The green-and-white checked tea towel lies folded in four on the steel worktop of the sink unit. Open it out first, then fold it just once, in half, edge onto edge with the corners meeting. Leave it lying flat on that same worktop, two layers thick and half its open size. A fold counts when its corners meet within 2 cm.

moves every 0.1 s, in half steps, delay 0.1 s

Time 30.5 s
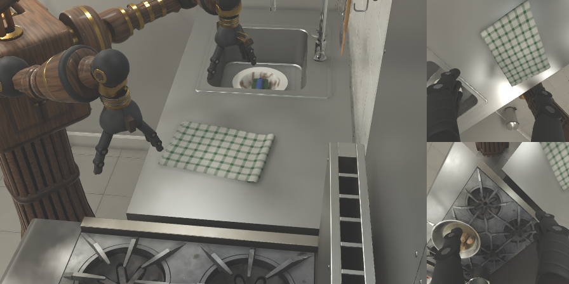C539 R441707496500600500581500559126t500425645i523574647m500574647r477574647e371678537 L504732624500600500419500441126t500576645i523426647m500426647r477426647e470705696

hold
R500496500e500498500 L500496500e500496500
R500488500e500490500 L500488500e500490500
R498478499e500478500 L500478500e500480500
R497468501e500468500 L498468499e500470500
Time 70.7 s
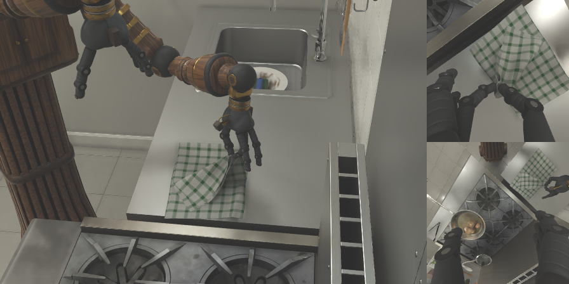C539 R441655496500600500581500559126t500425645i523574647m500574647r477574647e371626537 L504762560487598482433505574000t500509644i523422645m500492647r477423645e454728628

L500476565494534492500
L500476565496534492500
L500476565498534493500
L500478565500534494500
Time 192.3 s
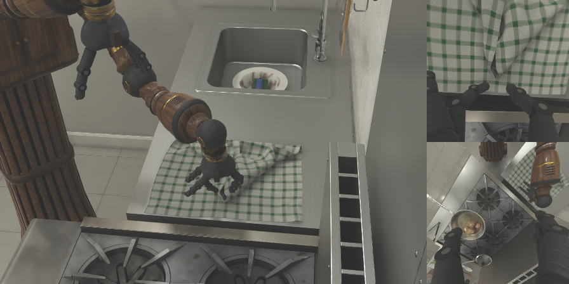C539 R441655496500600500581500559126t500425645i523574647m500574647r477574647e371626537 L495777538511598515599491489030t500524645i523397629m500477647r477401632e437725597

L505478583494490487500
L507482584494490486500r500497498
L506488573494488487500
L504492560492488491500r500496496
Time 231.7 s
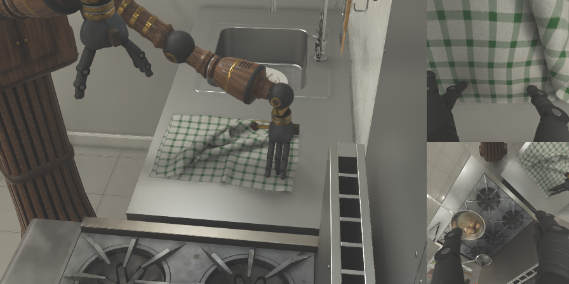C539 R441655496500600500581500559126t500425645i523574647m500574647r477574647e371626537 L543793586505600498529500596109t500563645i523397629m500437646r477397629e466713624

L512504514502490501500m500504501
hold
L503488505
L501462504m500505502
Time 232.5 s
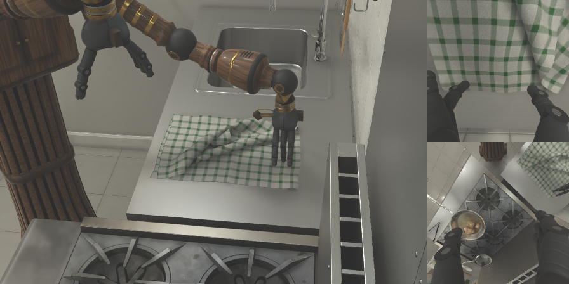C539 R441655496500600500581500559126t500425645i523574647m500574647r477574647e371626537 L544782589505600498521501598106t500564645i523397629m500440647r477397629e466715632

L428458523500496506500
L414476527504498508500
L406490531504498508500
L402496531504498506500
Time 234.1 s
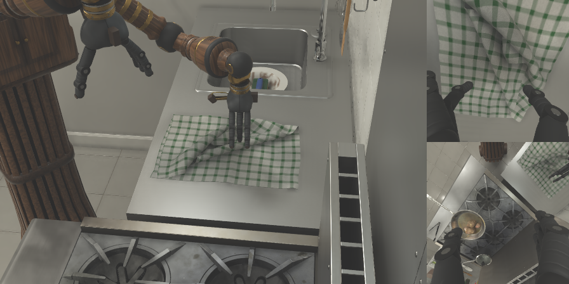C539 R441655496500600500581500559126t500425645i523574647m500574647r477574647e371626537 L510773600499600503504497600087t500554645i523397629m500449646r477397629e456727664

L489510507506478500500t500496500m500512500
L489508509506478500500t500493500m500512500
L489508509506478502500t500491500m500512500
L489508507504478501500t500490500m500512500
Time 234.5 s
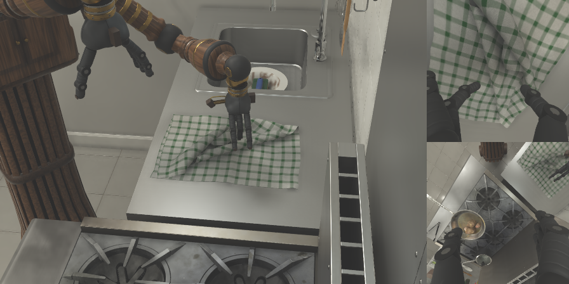C539 R441655496500600500581500559126t500425645i523574647m500574647r477574647e371626537 L507775602498600508487492599070t500550645i523397629m500462647r477397629e454728663

L489510507504476501500t500491500m500512500
L489510509506478502500t500490500m500511500
L489508509506478502500t500489500m500505500
L489508509506478500500t500488500m500505500
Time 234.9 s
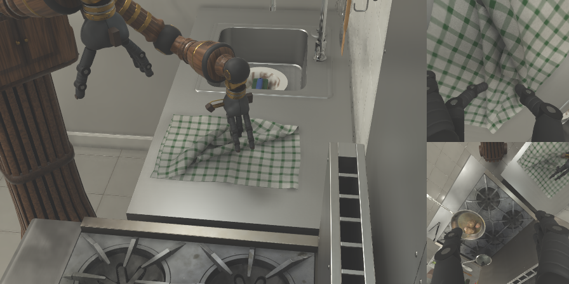C539 R441655496500600500581500559126t500425645i523574647m500574647r477574647e371626537 L505777604495599511470488595046t500539645i523397629m500476647r477397629e453729663

L489508509506478500500t500488500
L489508509506478502500t500491500m500501500
L489508507506480502500t500492498i500502502m500512496r500502502
L492504504504488501500t500496500i500500499m500501500r500500501
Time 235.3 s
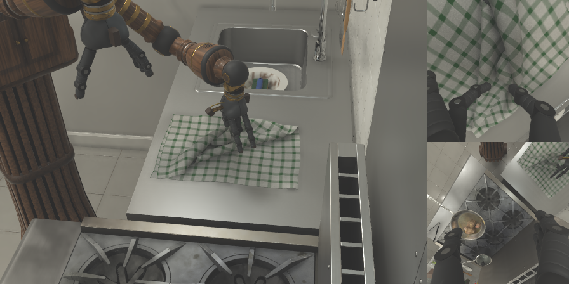C539 R441655496500600500581500559126t500425645i523574647m500574647r477574647e371626537 L503779606492599514454484587029t500527645i523397629m500480647r477397629e452730663

L497500501500496500500t500494498i500501501m500507498r500501501
Lt500487496i500504503m500515494r500505504
Lt500498500i500499499m500496501r500500499
hold
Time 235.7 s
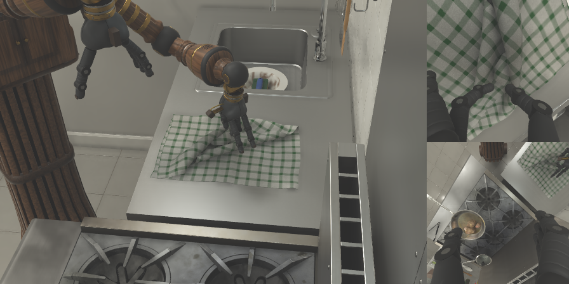C539 R441655496500600500581500559126t500425645i523574647m500574647r477574647e371626537 L502780607491598515449483585014t500520644i523399630m500489644r477401632e452730663

Lr500496496
Lr500496497
Lr500496496
Lr500496497
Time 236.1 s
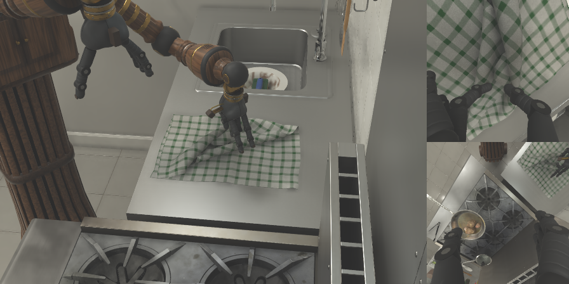C539 R441655496500600500581500559126t500425645i523574647m500574647r477574647e371626537 L502780607491598515450483585021t500520644i523398629m500481646r477402634e452730663

Lr500496496
hold
Lr500497497
hold
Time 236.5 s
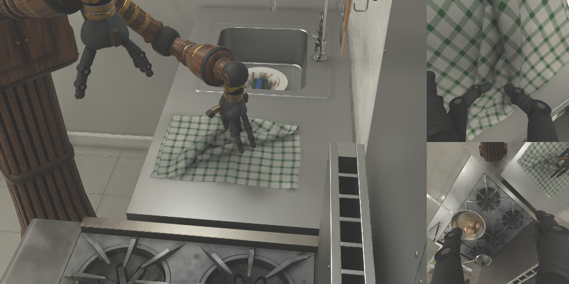C539 R441655496500600500581500559126t500425645i523574647m500574647r477574647e371626537 L502780607491598515450483585022t500521644i523398629m500481646r477399630e452730663

hold
L500500500504460495500
L500500500508422488500
L498500499509410486500
L497498501509408486500
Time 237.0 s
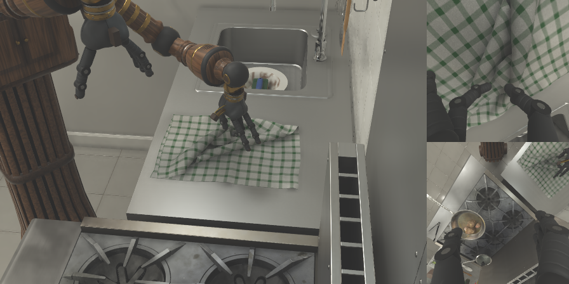C539 R441655496500600500581500559126t500425645i523574647m500574647r477574647e371626537 L502780607491598515427483566022t500521644i523398629m500481646r477398629e452730663

L499498502509408486500
L501502503506416489500
L501510509495448503500
L503518516482478515500
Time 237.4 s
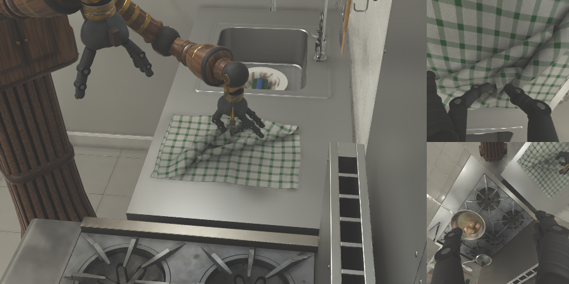C539 R441655496500600500581500559126t500425645i523574647m500574647r477574647e371626537 L502780607490598514401490503022t500521644i523398629m500481646r477398629e452730664

L505522516477492518500
L504522514483496513500
L501520509492498506500
L497518501
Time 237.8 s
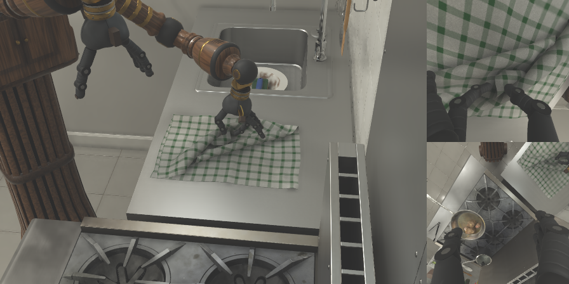C539 R441655497500600500581500559126t500425645i523574647m500574647r477574647e371626537 L502785610478598500403478495022t500521644i523398629m500481646r477398629e455726670

L496518499
L496516499
L497510501
hold
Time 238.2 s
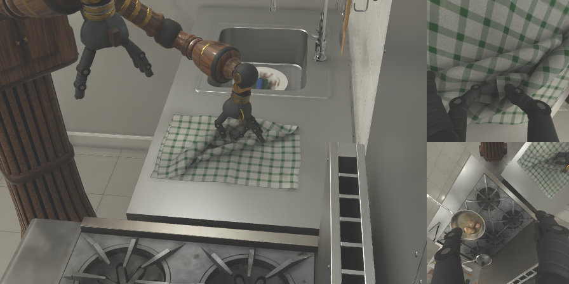C539 R441655496500600500581500559126t500425645i523574647m500574647r477574647e371626537 L502789610478597499403478495022t500521644i523397629m500481646r477398629e454727670

hold
hold
hold
hold
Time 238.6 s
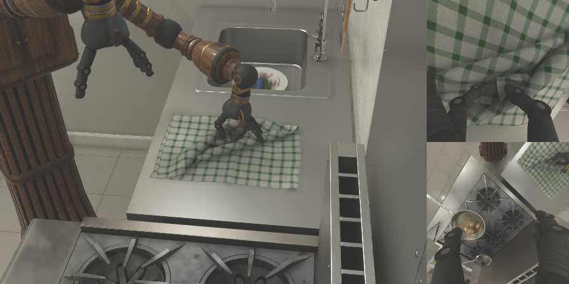C539 R441655496500600500581500559126t500425645i523574647m500574647r477574647e371626537 L502790610478597499403478495022t500521644i523397629m500481646r477398629e453727670

Lt500489498m500509497
Lt500487497
Lt500487497m500509497
Lt500488496m500509496
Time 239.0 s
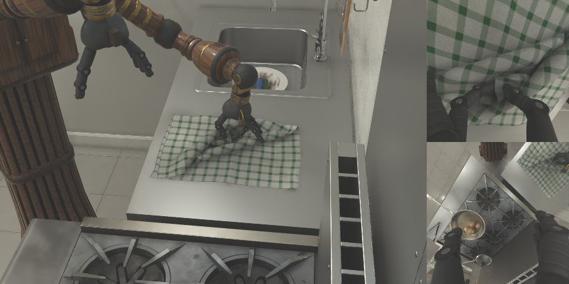C539 R441655496500600500581500559126t500425645i523574647m500574647r477574647e371626537 L502790610478598499403478495010t500515644i523397629m500487644r477398629e453727670

Lt500488496m500509496
Lt500489496m500509496
Lt500490496m500509496
Lm500509496
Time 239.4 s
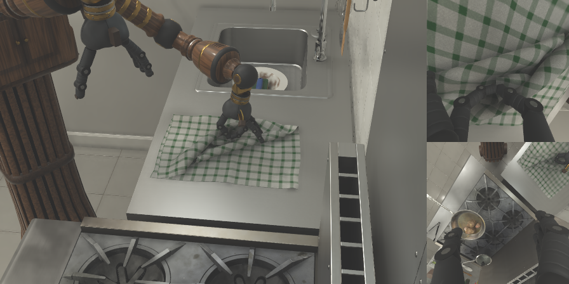C539 R441655496500600500581500559126t500425645i523574647m500574647r477574647e371626537 L502790610478598499403478495000t500505641i523397629m500492642r477398629e453727670

Lm500509496
hold
Lm500509496
hold
Lm500492503
Lm500491503
Lm500491503
Lm500492502
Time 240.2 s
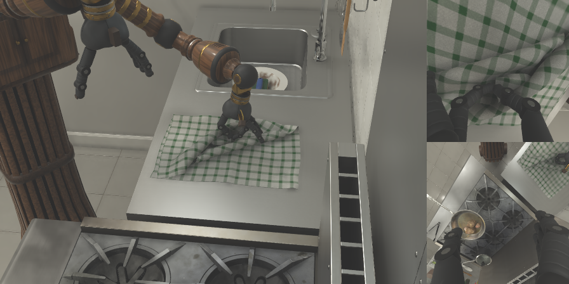C539 R441655496500600500581500559126t500425645i523574647m500574647r477574647e371626537 L502790610478598499403478495000t500499639i523397629m500484645r477398629e453727670

Lm500492501
Lm500493501
Lm500493501
Lm500493500
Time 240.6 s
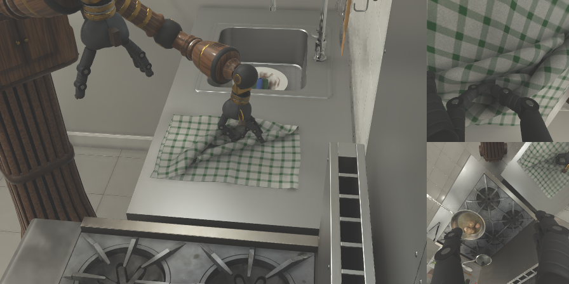C539 R441655496500600500581500559126t500425645i523574647m500574647r477574647e371626537 L502790610478598499403478495003t500496637i523397629m500476647r477398629e453727670

Lm500493500
Lm500494500
Lm500493500
Lm500493500
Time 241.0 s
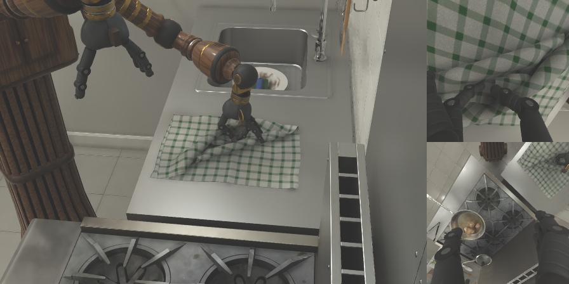C539 R441655496500600500581500559126t500425645i523574647m500574647r477574647e371626537 L502790610478598499403478495010t500496637i523397629m500468647r477398629e453727670

hold
hold
L492500499
L484500499
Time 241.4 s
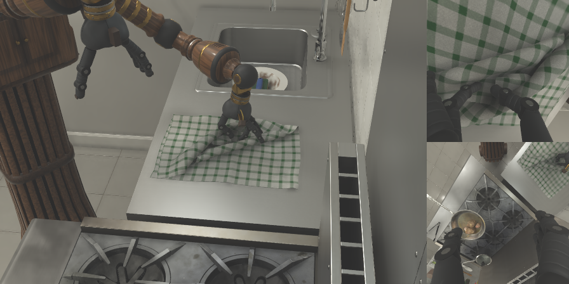C539 R441655496500600500581500559126t500425645i523574647m500574647r477574647e371626537 L502790610478598499403478495016t500496637i523397629m500463647r477398629e453727670

L479498500
L481498500
L487500500
L496500501499500502500
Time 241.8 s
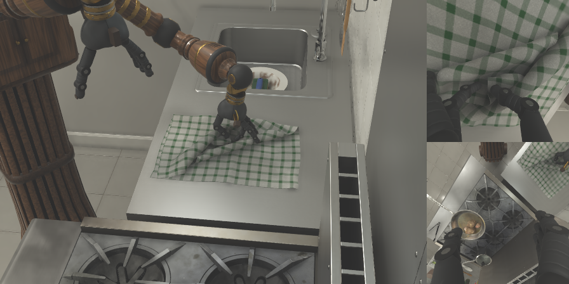C539 R441655496500600500581500559126t500425645i523574647m500574647r477574647e371626537 L498790610478598499403478495016t500496637i523397629m500462647r477398629e452727672

hold
hold
Lt500510506
hold
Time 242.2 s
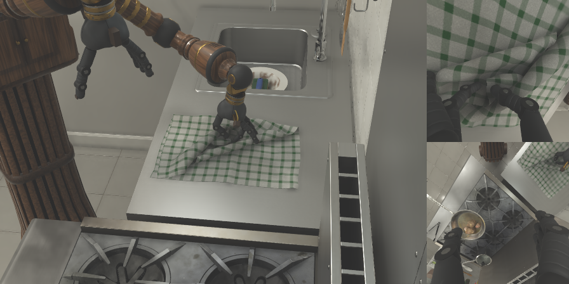C539 R441655496500600500581500559126t500425645i523574647m500574647r477574647e371626537 L498790610477597499403477495016t500496637i523397629m500462647r477398629e452727672

hold
hold
hold
hold
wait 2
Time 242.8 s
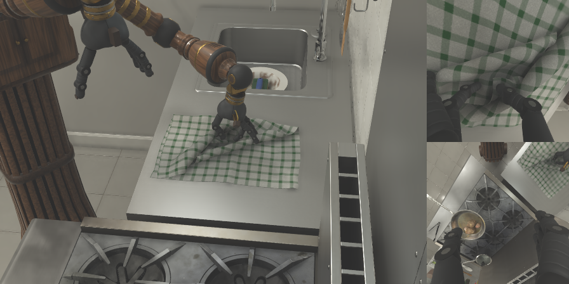C539 R441655496500600500581500559126t500425645i523574647m500574647r477574647e371626537 L498790610477597499403477495026t500506643i523397629m500462647r477398629e452727672

hold
Lm500507500
Lm500510499
hold
Lm500510498
Lm500509498
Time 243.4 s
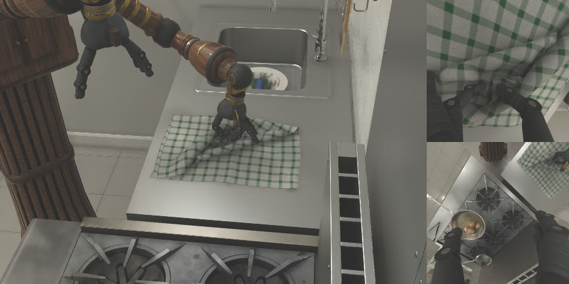C539 R441655496500600500581500559126t500425645i523574647m500574647r477574647e371626537 L498790610477597499403477495017t500506643i523397629m500471646r477398629e452727672

Lm500509498
Lm500509497
Lm500509497
Lm500509497
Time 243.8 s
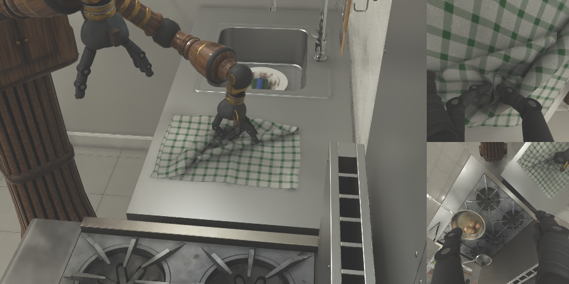C539 R441655496500600500581500559126t500425645i523574647m500574647r477574647e371626537 L498790610477597499403477495007t500506643i523397629m500481643r477398629e452727672

Lm500509497
Lm500509496
Lm500508496
Lm500508497
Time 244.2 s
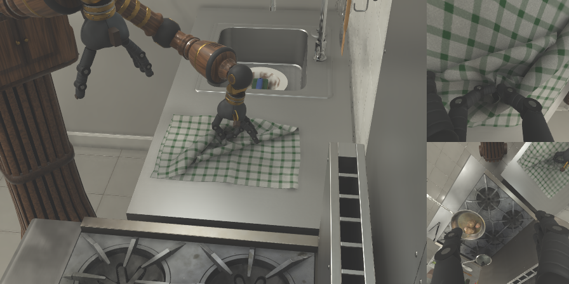C539 R441655496500600500581500559126t500425645i523574647m500574647r477574647e371626537 L498790610477597499403477495000t500507643i523397629m500490640r477398629e452727672

hold
Lm500507498
Lm500507497
L500496500m500507497
L501488496499500496500m500507497
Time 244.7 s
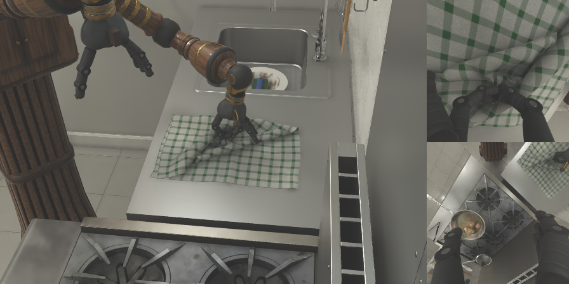C539 R441655496500600500581500559126t500425645i523574647m500574647r477574647e371626537 L498790610477597499403477495000t500509644i523397629m500494639r477398629e452727672

L504478493499500489500m500507497
L506474494501500490500
L506474496501500490500
L506474494501500490500m500507497
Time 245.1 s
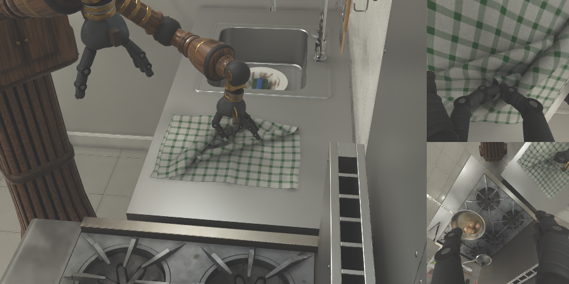C539 R441655496500600500581500559126t500425645i523574647m500574647r477574647e371626537 L499786609483598499402483495000t500510645i523397629m500496639r477398629e452726674

L504476493501500490500m500507496
L503484497
L500494500m500508496
hold
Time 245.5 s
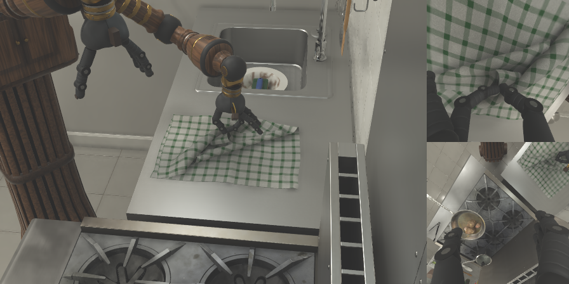C539 R441655496500600500581500559126t500425645i523574647m500574647r477574647e371626537 L500781607489599500401489495000t500510645i523397629m500496639r477398629e453725675

hold
L507500498499504497500t500510500m500485508
L512498495499506497500t500515500m500479509
L514498496501506498500m500478509
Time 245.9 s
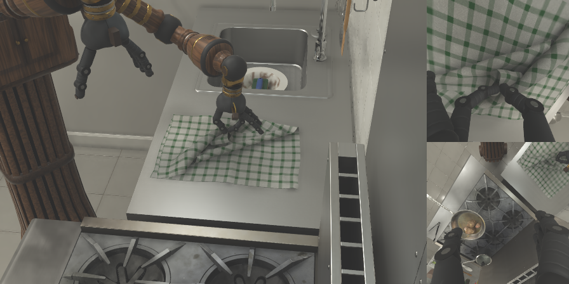C539 R441655496500600500581500559126t500425645i523574647m500574647r477574647e371626537 L501781607490600500401490497003t500513645i523397629m500492642r477398629e453725675

L513498498501506498500t500507500m500491502
L514498496501508498500m500500499
L514498496499508497500t500499500
L514498496499506497500
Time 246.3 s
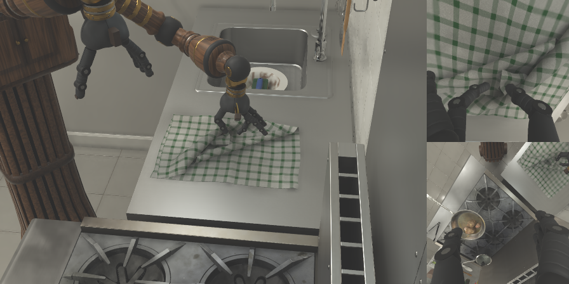C539 R441655496500600500581500559126t500425645i523574647m500574647r477574647e371626537 L504781606491600500400491502027t500523645i523397629m500478647r477398629e454726672

L514498496501506498500m500501500
L507498498501504498500
hold
hold
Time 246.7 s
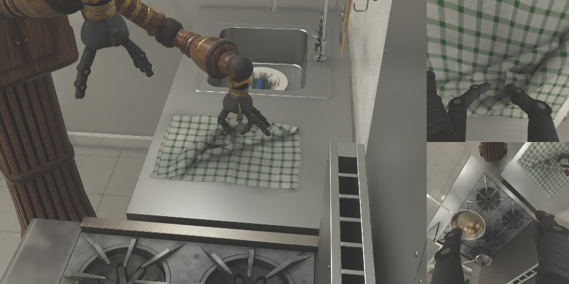C539 R441655496500600500581500559126t500425645i523574647m500574647r477574647e371626537 L507781605493600501400493505025t500522645i523397629m500479647r477398629e455726670

hold
L500500500498534499500
L500500500496570501500
L500500500494590500500
L500498500492598499500
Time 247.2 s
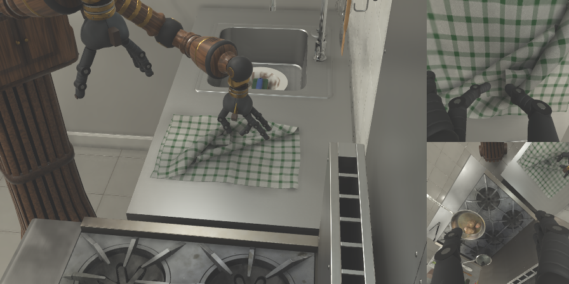C539 R441655496500600500581500559126t500425645i523574647m500574647r477574647e371626537 L507781606493600501405493531025t500522645i523397629m500480647r477398629e454726670

L499498502493600502500
L499500502493600502500
L500500500494598500500
L500500500494594500500
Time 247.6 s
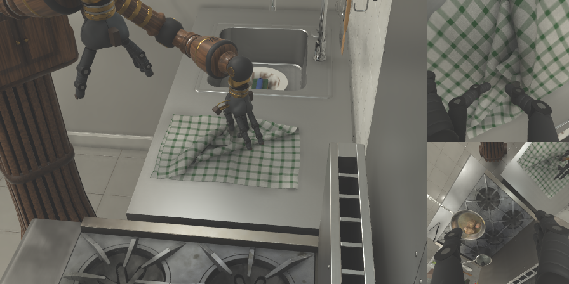C539 R441655496500600500581500559126t500425645i523574647m500574647r477574647e371626537 L507781606493600500453496588025t500522645i523397629m500480647r477398629e455726670

L498498499494588500500
L496498499494576500500
L486498498501544498500
L472496495506514494500
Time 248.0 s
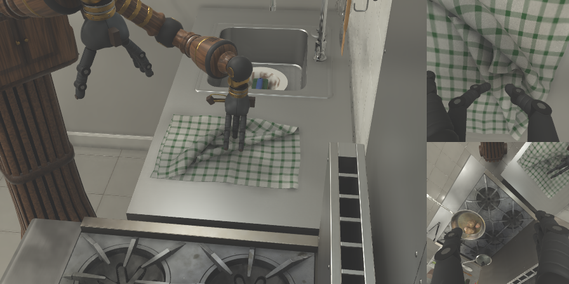C539 R441655496500600500581500559126t500425645i523574647m500574647r477574647e371626537 L506781605493600500517501598025t500522645i523397629m500480647r477398629e454726670

L465496493509502492500
L465496493509502492500
L466496495509502492500
L468496496509500492500
